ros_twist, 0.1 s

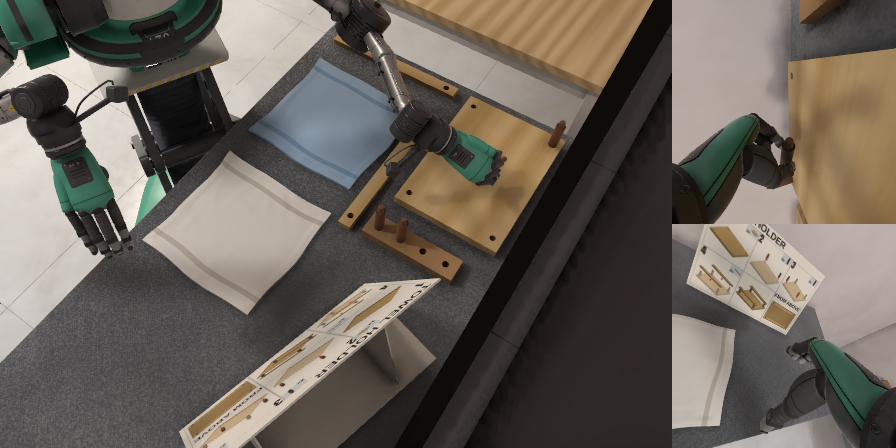R 456 -198 213, 0 0 -100, 100 0 0, 96, tips 15 -12 123, 21 106 124, 4 106 125, -13 107 122, -28 104 102. L 580 495 64, -10 75 -65, -99 -14 0, 6, tips 15 -32 124, 16 -61 125, 7 -45 62, -10 -42 56, -22 -42 51. Base. Camera 1093 -113 1077, -46 23 -86, 46 89 0

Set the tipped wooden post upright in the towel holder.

right_twist: {linear: {x: 0.000, y: 0.000, z: 0.000}, angular: {x: 0.00, y: 0.00, z: 0.00}}
right_gripper: {position: 0.096}
right_thumb: {thumb_x: 0.000, thumb_y: 0.000, thumb_z: 0.000}
right_index: {index_x: 0.000, index_y: 0.000, index_z: 0.000}
right_middle: {middle_x: 0.000, middle_y: 0.000, middle_z: 0.000}
right_ring: {ring_x: 0.000, ring_y: 0.000, ring_z: 0.000}
right_little: {little_x: 0.000, little_y: 0.000, little_z: 0.000}
left_twist: {linear: {x: 0.000, y: 0.000, z: 0.000}, angular: {x: 0.00, y: 0.00, z: 0.00}}
left_gripper: {position: 0.000}
left_thumb: {thumb_x: 0.000, thumb_y: 0.000, thumb_z: 0.000}
left_index: {index_x: 0.000, index_y: 0.000, index_z: 0.000}
left_middle: {middle_x: 0.000, middle_y: 0.000, middle_z: 0.000}
left_ring: {ring_x: 0.000, ring_y: 0.000, ring_z: 0.000}
left_little: {little_x: 0.000, little_y: 0.000, little_z: 0.000}
cmd_vel: {linear: {x: 0.000, y: 0.000}, angular: {z: 0.00}}
